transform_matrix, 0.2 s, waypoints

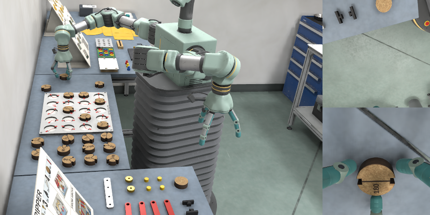R 448 -543 21, 0 0 -100, -99 16 0, 59, tips 0 -37 146, 33 18 146, -33 19 146. L 209 569 261, 0 0 -100, 0 -100 0, 142, tips 0 82 147, 71 -41 147, -71 -41 147. Base. Camera 903 1466 932, -42 -78 -47, -90 44 8
right matrix: -0.161 -0.987 0.001 0.448 -0.987 0.161 0.003 -0.543 -0.003 0.000 -1.000 0.021; gripper: 0.059; thumb: 0.000 -0.037 0.146; index: 0.033 0.018 0.146; middle: -0.033 0.019 0.146
left matrix: 1.000 -0.001 -0.003 0.209 -0.001 -1.000 0.000 0.569 -0.003 0.000 -1.000 0.261; gripper: 0.142; thumb: 0.000 0.082 0.147; index: 0.071 -0.041 0.147; middle: -0.071 -0.041 0.147
base: 0.000 0.000 0.000

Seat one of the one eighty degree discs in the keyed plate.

right matrix: -0.160 -0.987 0.001 0.449 -0.987 0.160 0.003 -0.543 -0.003 0.000 -1.000 0.021; gripper: 0.038; thumb: 0.000 -0.026 0.146; index: 0.022 0.013 0.146; middle: -0.023 0.013 0.146
left matrix: 1.000 -0.001 -0.002 0.209 -0.001 -1.000 -0.001 0.569 -0.002 0.001 -1.000 0.261
